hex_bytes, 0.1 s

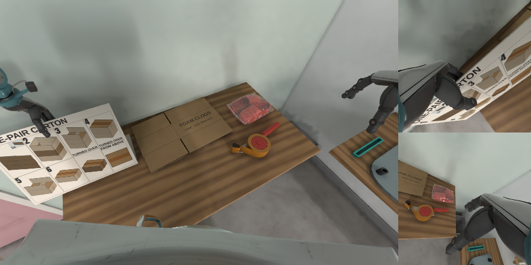R 400 298 285, 0 100 0, 7 0 100, 96, tips 15 -12 123, 21 106 124, 4 106 125. L -538 477 353, 25 83 -49, 38 -55 -74, 46, tips 15 -16 125, 21 -77 125, 4 -77 125. Base. Head 4 54. Camera 1518, 0 81 59, 100 0 0

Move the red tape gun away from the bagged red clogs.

80080080080080080000080080080080080080080080080080180B75181980B80784F800800800800800800800800800800800800800800
